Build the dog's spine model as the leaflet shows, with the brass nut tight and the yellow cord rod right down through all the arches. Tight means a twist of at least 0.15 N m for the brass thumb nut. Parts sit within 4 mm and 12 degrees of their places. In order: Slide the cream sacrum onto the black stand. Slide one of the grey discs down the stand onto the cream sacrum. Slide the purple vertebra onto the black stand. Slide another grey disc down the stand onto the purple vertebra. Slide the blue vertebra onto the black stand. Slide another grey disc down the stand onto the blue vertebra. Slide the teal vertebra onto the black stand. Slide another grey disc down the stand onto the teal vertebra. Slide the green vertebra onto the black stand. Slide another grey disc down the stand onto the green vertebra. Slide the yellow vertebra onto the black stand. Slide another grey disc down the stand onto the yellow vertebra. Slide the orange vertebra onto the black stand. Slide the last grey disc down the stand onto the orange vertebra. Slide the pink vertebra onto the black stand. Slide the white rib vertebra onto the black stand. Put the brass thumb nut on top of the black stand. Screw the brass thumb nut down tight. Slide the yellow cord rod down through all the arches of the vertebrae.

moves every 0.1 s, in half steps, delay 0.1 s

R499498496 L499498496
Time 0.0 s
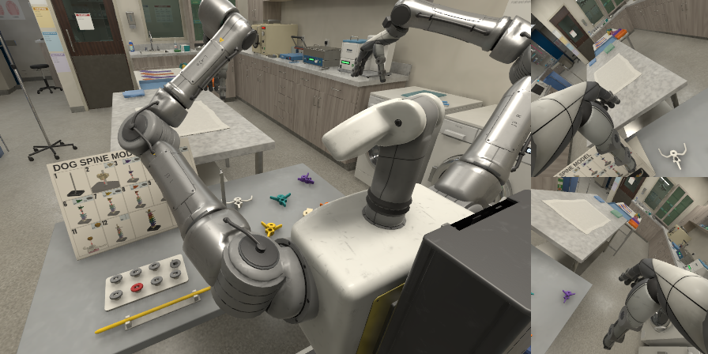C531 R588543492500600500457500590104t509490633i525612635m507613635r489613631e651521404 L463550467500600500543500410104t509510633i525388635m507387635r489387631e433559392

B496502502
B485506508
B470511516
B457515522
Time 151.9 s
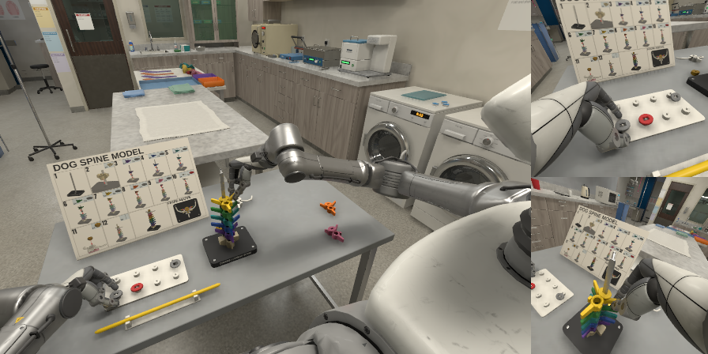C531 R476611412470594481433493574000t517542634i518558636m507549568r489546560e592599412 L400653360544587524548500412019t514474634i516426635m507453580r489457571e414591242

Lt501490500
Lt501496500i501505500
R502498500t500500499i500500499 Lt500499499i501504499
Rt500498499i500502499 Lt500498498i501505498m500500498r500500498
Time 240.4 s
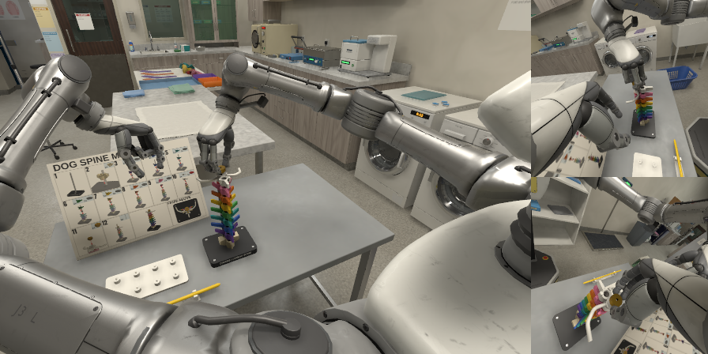C531 R468586409499600501453500412019t516535633i526570635m507568634r490544569e559550405 L429578392528594481443500418021t514476634i517424636m507453580r489457571e411560301

R507498493t504534484i497478492m499483492
Rt504535483r500500497
Rt504535483m500485493r500501497
R507498495500504498500t504535483i497479492r500501497
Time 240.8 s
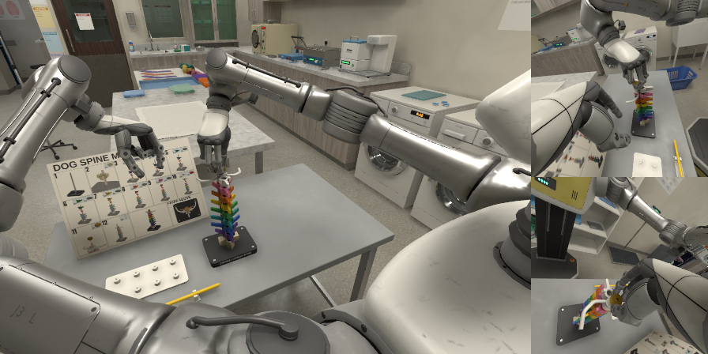C531 R468586409499600500477500403015t516536632i526569635m505565633r489544565e548548397 L429578392528594481443500418021t514476634i517424636m507453580r489457571e411560302

R505498495500536500500t503535483r500501497e544498534
R505498495502574500500t503535483
R509498494500598500500t503534484i496480493m501488495r500501498e618492568
R507498495498608502500t503532485i496481493m501489495e616476552
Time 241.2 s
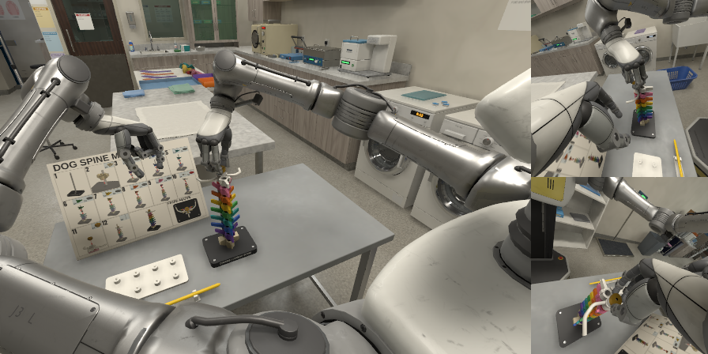C531 R468586409501600502445502417014t516536633i527569635m505563633r489545561e565547407 L429577392528594481443500418021t514476634i517424636m507453580r489457571e411560301

R507498493498610502500t502531486m501489495e600458533
R505498493498608502500t502529488i496482494m500490496e577442512
R503498491498604502500t501527489i496483494m500491496
R503498491499602504500t501526489m500492496
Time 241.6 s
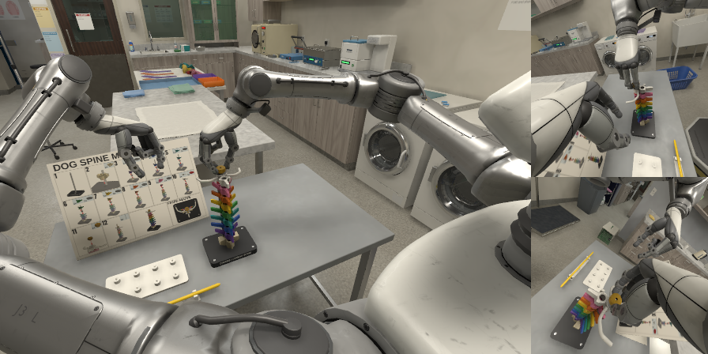C531 R469586409502600501404502471014t516536633i527569635m506564634r489546560e579538411 L429578392528594481443500418021t514476634i517424636m507453580r489457571e411560301

R501500492501602504500t501525490i496485495m500493496
R501500494500606502500t501524491m500493497
R499498494500610500500t501525490e446458464
R497498496502614500500t501527489i497483494m500491496
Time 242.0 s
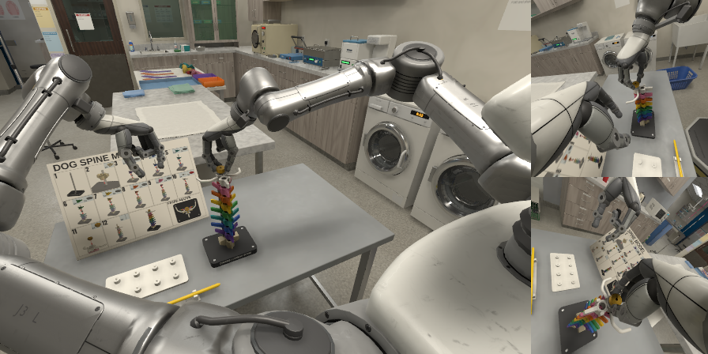C531 R470586409501600500410501544015t516536633i526569635m506564633r489546560e581525407 L429577392528594481443500418021t514476634i517424636m507453580r489457571e411560301

R497498496502616500500t502529488e408468444
R498498498502616500500t502530488i497483494
R496498501504614499500t501521492i498488496m500494497
R496498501504614499500t500507498i499497499m500498499e391508428
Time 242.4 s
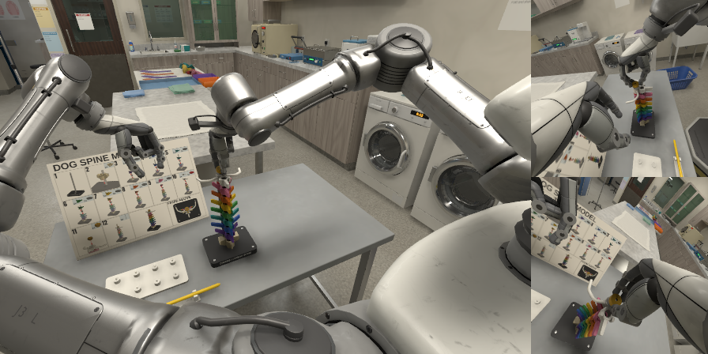C531 R470586408500600498472502596015t516535633i526569635m506564633r489546560e565518397 L429577392528594481443500418021t514476634i517424636m507453580r489457571e411560302

R498498500504594499500t500501500i500501500m500501500
R498498502502514500500t500501499i500502500
R500498502502434500500t500501499i500502500m500501500
R504496501502394500500t500501499i500502500e584494557
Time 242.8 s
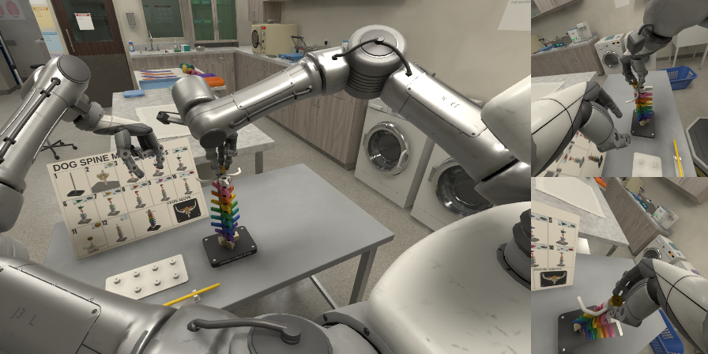C531 R468586408500600499517501599021t515531633i526570635m506567634r489546560e556518391 L429578392528594481443500418021t514476634i517424636m507453580r489457571e411560302

R506496499500386502500t500501499i500502500m500501499
R504496497500386502500i500501500e593522562
R502498498500386502500i500499500
R502498500498386502500t499498501i500501500m501503502r500497511e573540549
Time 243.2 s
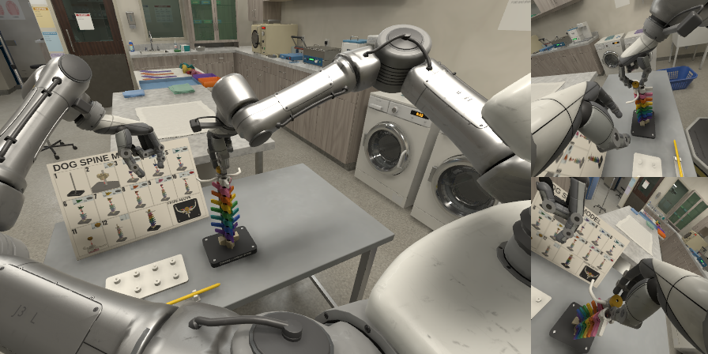C531 R469586408501600501440500580022t516531633i526572635m506568633r489546560e574521403 L429577392528594481443500418021t514476634i517424636m507453580r489457571e411560302

R502496500498386502500t500505500i500498500m501499501r500498510
R502494500499392504500t501512498i499495499m500496499r500500504
R502494502499396504500t500498501i500501501m500503501r500500503e509572531
R500494500498396502500t499495502m500505501e481612531
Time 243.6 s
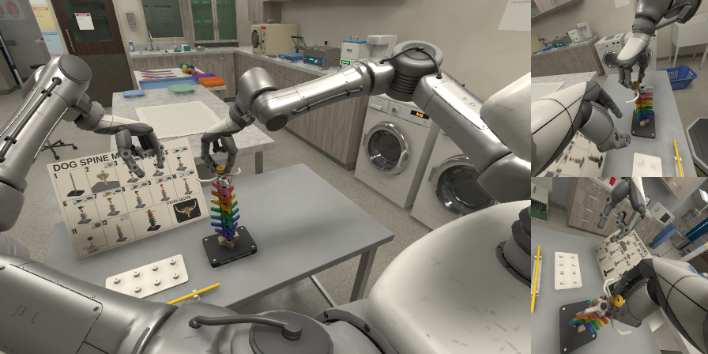C531 R469586408501600501401501512019t516534633i525570635m506569635r489544568e583531410 L429577392528594481443500418021t514476634i517424636m507453580r489457571e411560301

R500496500498394500500t499494502e452620518
R502500502498390500500t500497500m500501500
R502500498498388500500t501503500i500498500m500499500
R501498496498392498500t501507500i500495500m500495500
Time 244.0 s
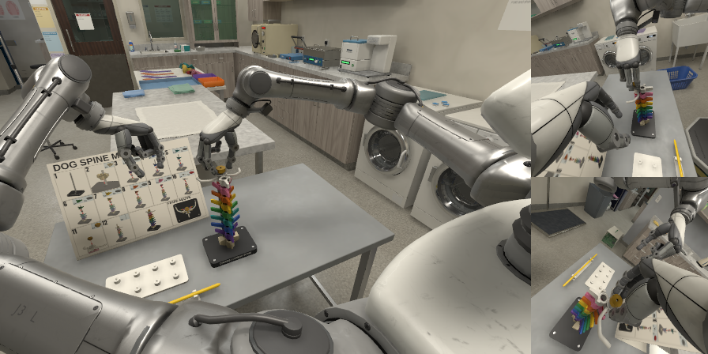C531 R469586409500600502415501447028t515528635i526572636m507573635r489543572e575547412 L429578392528594481443500418021t514476634i517424636m507453580r489457571e411560301

R501498496498400498500t501506500i500494500m500495500
R503498495500418498500i500498500m500495500
R505500495500452498500t501508498i499494498m500498499r500500499
Rt502517494i498490496m500495497r500500497
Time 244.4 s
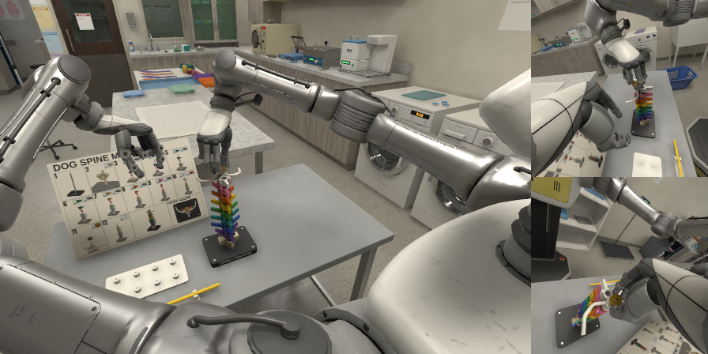C531 R468586409498600500470499404020t516533635i526570637m507568636r489543572e552549400 L429578392528594481443500418021t514476634i517424636m507453580r489457571e411560301

Rt502521492i498489496m500494496
R507498495502500498500t501516495i499490497m500495498r500500497
R505496495502512498500t502523491i498486495m500491496r500500497e504494501
R506496497502548500500t503529488i497483494m499488495r500500497e562492543
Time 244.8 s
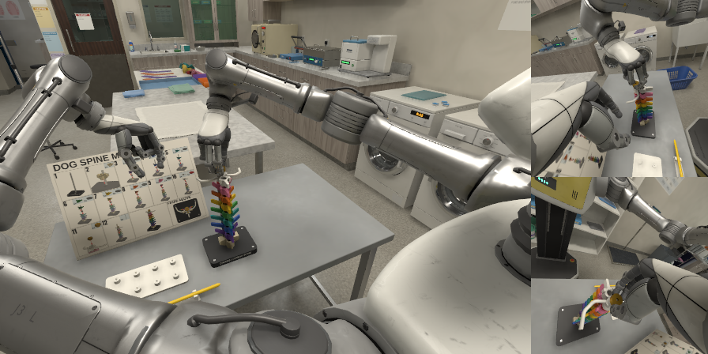C531 R468586409499600500477500403017t516535634i526569636m507567634r489543568e548549397 L429578392528594481443500418021t514476634i517424636m507453580r489457571e411560301

R508496497500582500500t503529488m499489495r500500497
R510496496498602502500t503529488m500491496r500501497
R505496495498610502500t503528489i498483495r500501497
R505496495498610502500t502527489i498483495m500492497r500501497e595452527
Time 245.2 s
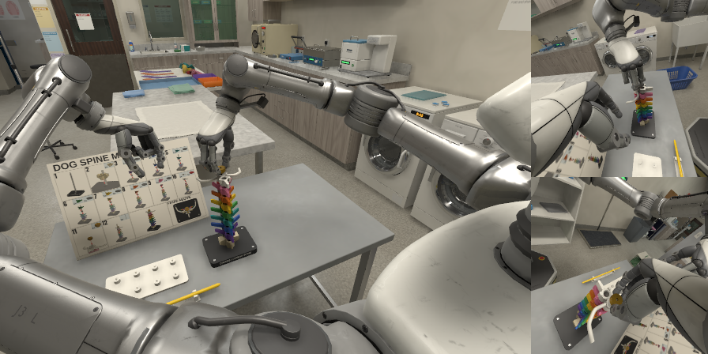C531 R469586409501600501426501433015t516536634i525569635m506565634r489544564e572545410 L429577392528594481443500418021t514476634i517424636m507453580r489457571e411560301

R505496493498606502500t502525490i498485495m500493497
R503496493501602504500t502523492i497486496m500494498r500501498
R501496494501600504500t501521493i497488496m500495498
R501496494500602502500t501519493m500496498r499502499
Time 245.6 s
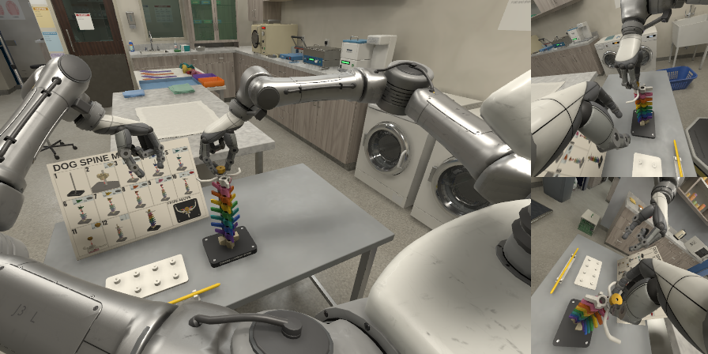C531 R469586409501600500400501504016t516535634i526569636m507566634r489545561e583530410 L429577392528594481443500418021t514476634i517424636m507453580r489457571e411560301

R501498494500608502500t501517494i498489497m500496499e464448467
R499498496502612502500t501517495m500497499
R499496496502614500500t501520493i498488496m500495498
R498496498502616500500t501521493e403472440
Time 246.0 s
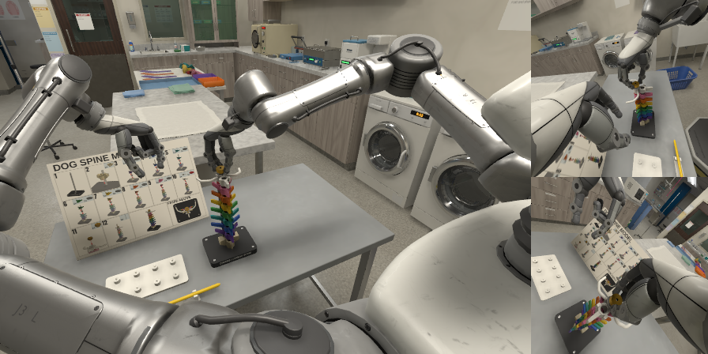C531 R469586408500600499432501574017t516535634i526569636m506566634r488547560e573521402 L429577392528594481443500418021t514476634i517424636m507453580r489457571e411560301

R498498500504616499500t501520493
R498496500504614497500t500512497i499494499m500498500
R498496500502614498500t500502499i500500501m500501500e389514429
R500496500502574500500t500501500i500501500m500501500
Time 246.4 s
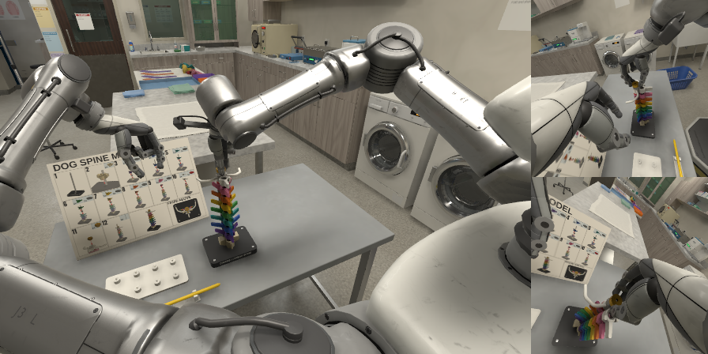C531 R469586408500600499509501600017t516533635i526568636m506565634r488547560e553519389 L429577392528594481443500418021t514476634i517424636m507453580r489457571e411560302

R500496500504486499500t500501500i500502500m500502500
R504496501502416500500i500502500e562492543
R506496501500390500500t500501499i500503500m500501500
R506496499500386500500t500499499i500504500m500503500
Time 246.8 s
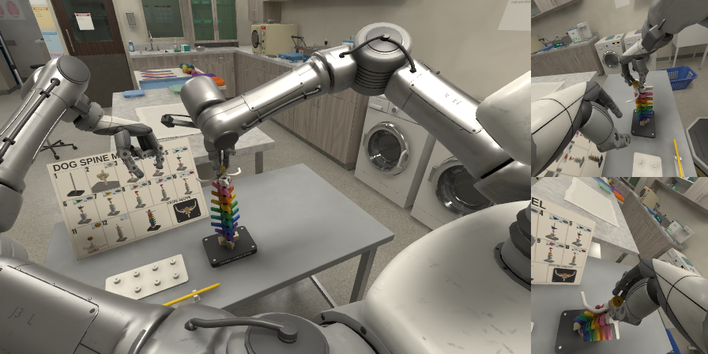C531 R469586408501600499491501600022t515531635i526570636m506568634r488547560e562517394 L429578392528594481443500418021t514476634i517424636m507453580r489457571e411560302

R502498498500386502500m500502500e589528563
R502498498498386502500
R502496500498384502500t500499500m500501500r500498504
R502496502498388502500i500499500m500501501r501497507e550546537
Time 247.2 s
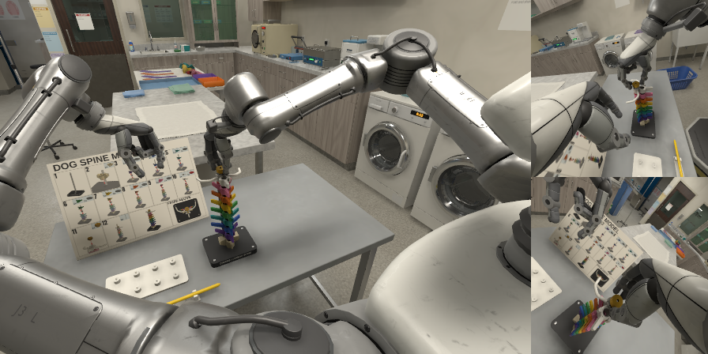C531 R469586408502600500420501560026t515530634i526573636m506570634r488547560e579524406 L429578392528594481443500418021t514476634i517424636m507453580r489457571e411560301

R502496502499394504500m500502501r501497507
R500494500499398504500r500499506e501580530
R500496500498396502500r500500504e470618529
R502498502498394500500r500500503
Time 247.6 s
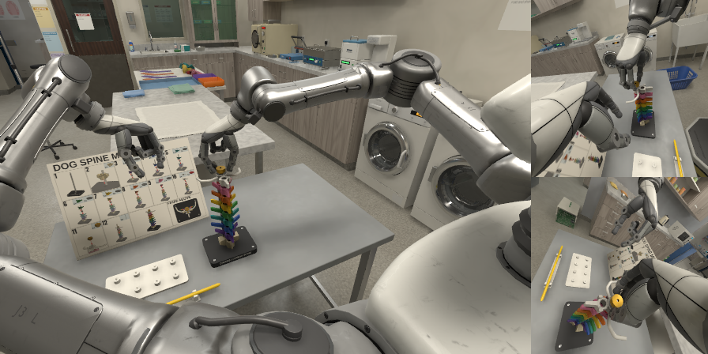C531 R469586408501600502401501488027t515529634i526572636m506572635r489544569e581539412 L429577392528594481443500418021t514476634i517424636m507453580r489457571e411560301

R504500501498390500500
R501496496498388500500t500501500i500496499m500498500
R501498494498394498500t501504500i500493499m500495500
R501498496500402498500i500498500
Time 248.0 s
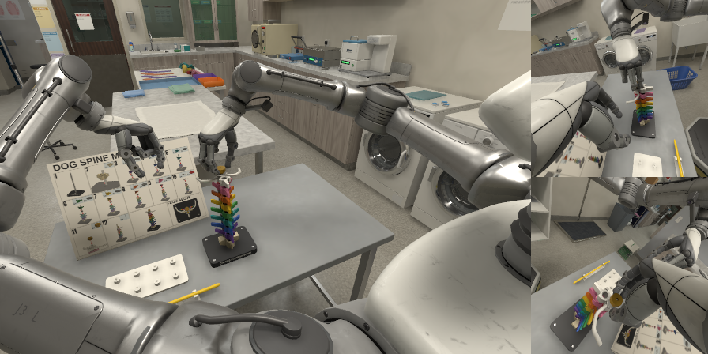C531 R469586409499600501432500427026t515530634i526572636m506572635r489543571e568549409 L429578392528594481443500418021t514476634i517424636m507453580r489457571e411560301

R503498495500426498500t501504500m500496500
R507500495499462496500t500502499i499496499m500498499
Rt501518494i498488496m500492496r500500498
Rt504532487i497482494m500486493r500500497
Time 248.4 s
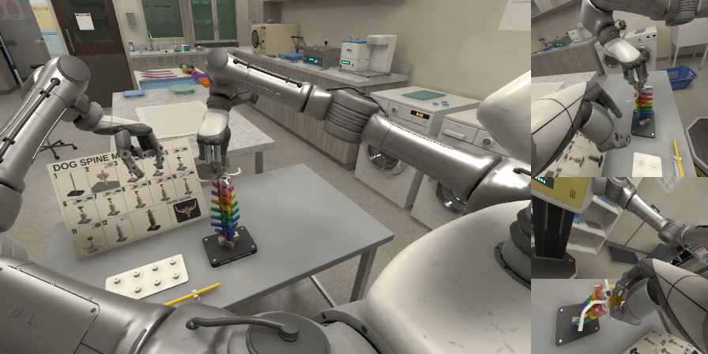C531 R468586409499600500477500403020t516533634i526570636m506567635r489543571e548548397 L429578392528594481443500418021t514476634i517424636m507453580r489457571e411560302

Rt504538482i497479492m499482491r500500497
R506496497500522500500t504537482i497479492r500500497e523496517
R506496497500560500500t504537482r500500497
R508496497500590500500t503534485i496480493m501487494r500500497e614496569
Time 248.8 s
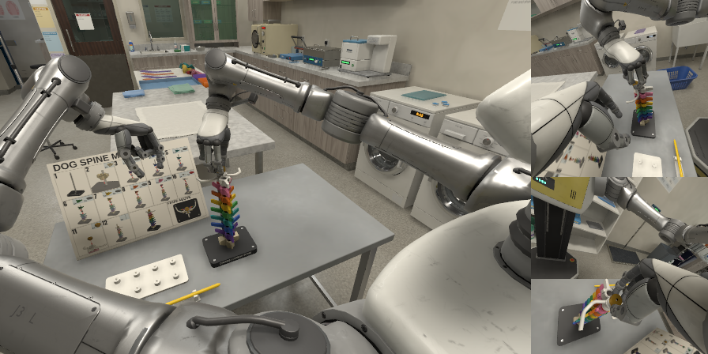C531 R468586409500600501467501406014t516536633i527568635m505563633r489544567e556548402 L429578392528594481443500418021t514476634i517424636m507453580r489457571e411560302

R508498497498606502500t503530487i496482494m501490495r500501497e621484562
R507498495498612502500t502526489i496484494m501491496r500501497e610466543
R505498493498610502500t501521492i497486495m501493497r500501497e586448521
R503498493500606502500t501517494i498488496m501495498
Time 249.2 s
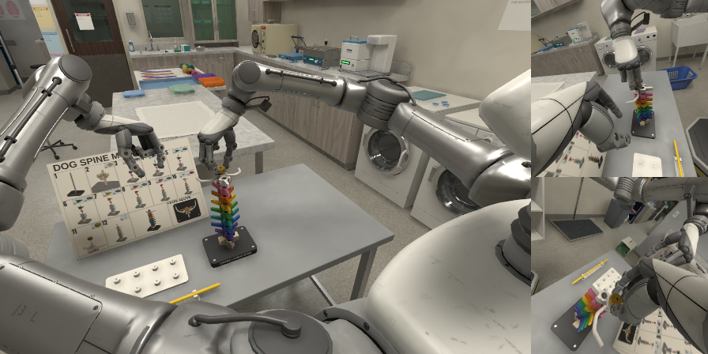C531 R469586409501600501411502455015t516536633i526569635m506564634r489545563e578540411 L429577392528594481443500418021t514476634i517424636m507453580r489457571e411560301

R503498493501602504500t500516495i498489497r500501498
R503498493501598504500t500517495
R503498493500602502500t501519494i497489497r500502499
R501498494500610502500t501520493i497488496m500494498
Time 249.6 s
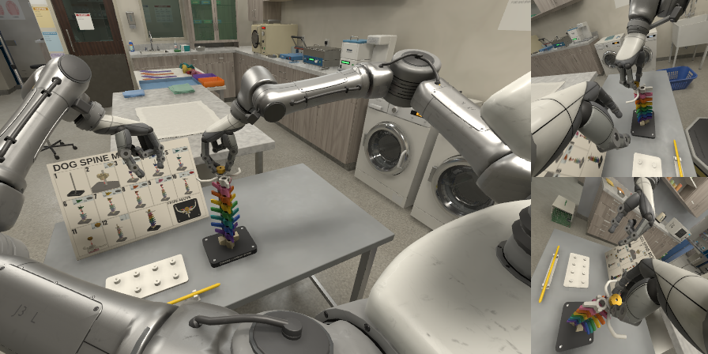C531 R469586409501600500404501527016t516535634i527569636m507565634r489546561e582526408 L429577392528594481443500418021t514476634i517424636m507453580r489457571e411560301

R499498496500614502500t501519493e435460458
R497498496502614502500t501519493
R498498498502616500500t501521492i498487496e401474439
R498498498502616500500t501520493i498489497
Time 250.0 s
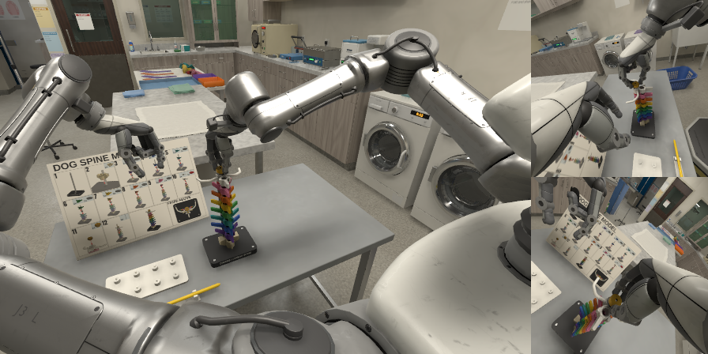C531 R469586408500600499445501584016t516534634i526568635m506564634r489547560e572520401 L429577392528594481443500418021t514476634i517424636m507453580r489457571e411560302

R498498500502616498500t500509498i499495499m500498499
R498498500502612498500t500501500i500501500m500501500e393516428
R500498500504548497500t500501500i500502500
R500498500504460499500t500501499m500501500
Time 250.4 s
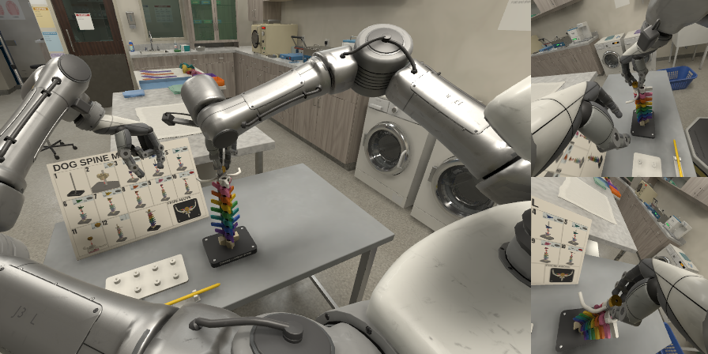C531 R469586408500600498525502597018t515532634i526567635m506564634r489547560e552519388 L429577392528594481443500418021t514476634i517424636m507453580r489457571e411560302

R504496501502404500500i500502500m500501500
R506496499500388500500t500500499i500503500e591504564
R504496497500386502500t500497500i500506500m500507500r500499502
R502498498498384502500t499495500i499505500m500508500r500498505e591530560
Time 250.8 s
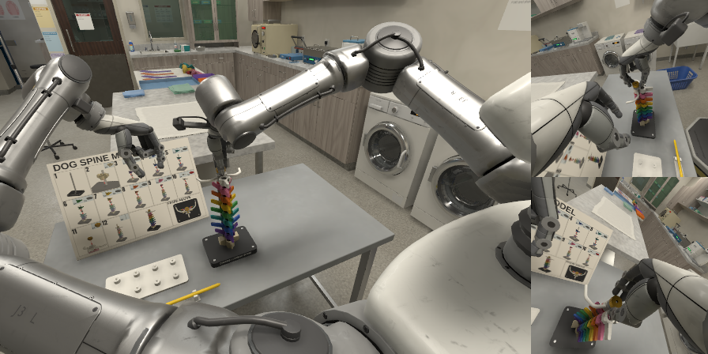C531 R469586408501600500475500597022t515530634i526570635m506567634r489547560e563518395 L429577392528594481443500418021t514476634i517424636m507453580r489457571e411560302

R502500498498384502500t499496500r500499506
R502496500498386502500m501503501r500499506
R504496501498390502500r500499505
R502496502498396502500r500498504
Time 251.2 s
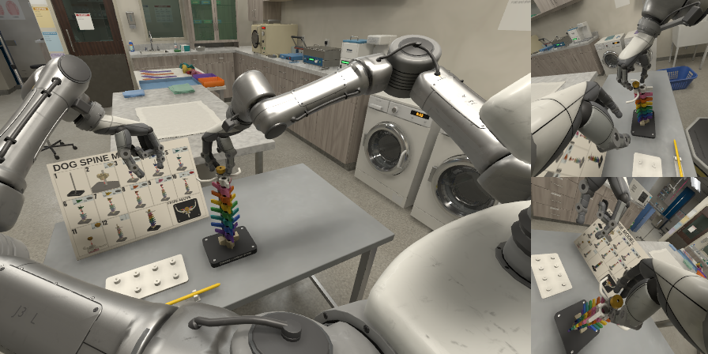C531 R469586408502600501407501537033t515526634i526575635m507575635r489545568e582527408 L429577392528594481443500418021t514476634i517424636m507453580r489457571e411560302

R502496500498400502500
R500496498496398503500
R502498498496394501500r500500501
R502498498498390500500
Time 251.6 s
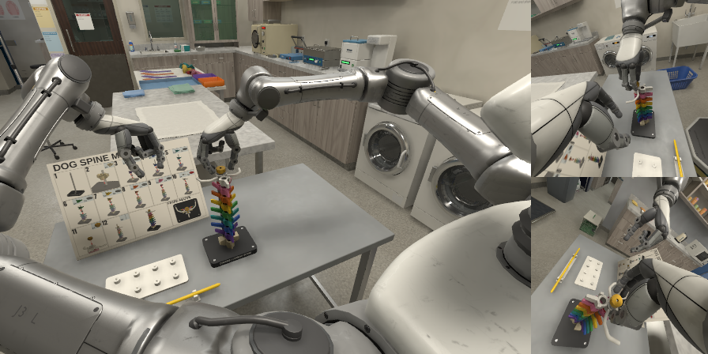C531 R469586409500600501407501464033t515526634i525575635m507575635r489543571e577541411 L429577392528594481443500418021t514476634i517424636m507453580r489457571e411560301

R502498498498390500500
R501498496498396498500
R501498496500404498500
R503498493500434498500
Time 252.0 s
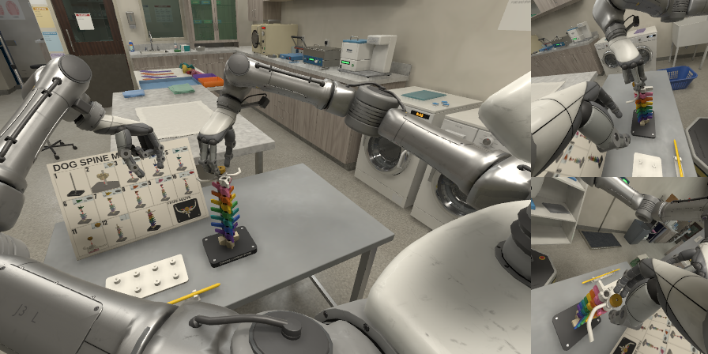C531 R469586409499600501450500413034t515526634i525575635m507575635r489543571e560548405 L429578392528594481443500418021t514476634i517424636m507453580r489457571e411560301

R507500491499470496500
hold
hold
hold
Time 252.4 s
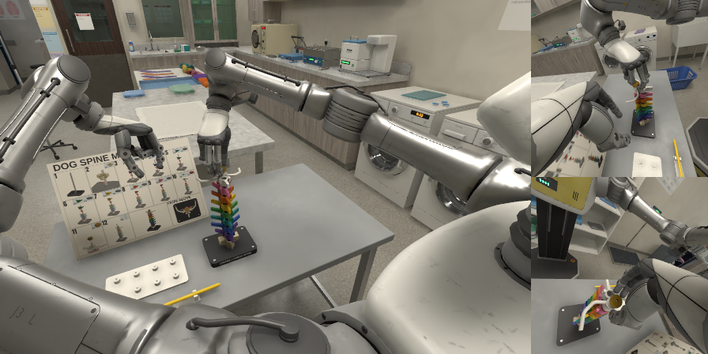C531 R469586409500600500478500402034t515526634i525575635m507575635r489543571e548547396 L429577392528594481443500418021t514476634i517424636m507453580r489457571e411560302

hold
hold
R505498493
R505498493
